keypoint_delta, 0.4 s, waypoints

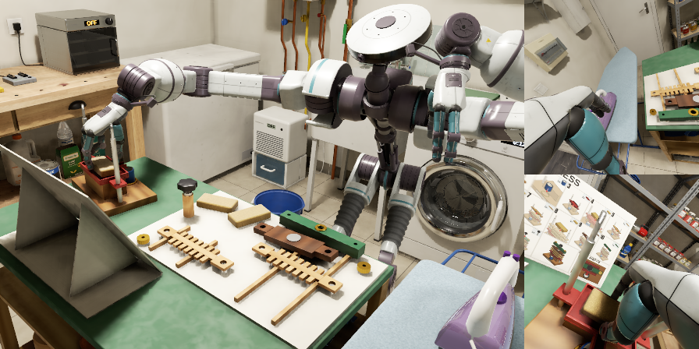R -447 573 1230, -7 99 -8, -77 -10 -63, 32, tips 21 22 153, 21 93 155, 9 55 79. L 412 398 996, 0 100 0, 18 0 98, 119, tips 21 14 152, 30 -130 154, 6 -130 154. Camera 684, 1 44 90, 100 -3 0

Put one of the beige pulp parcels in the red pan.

R501495501503501502496501496t500497500i500504500m500500500 L500500500
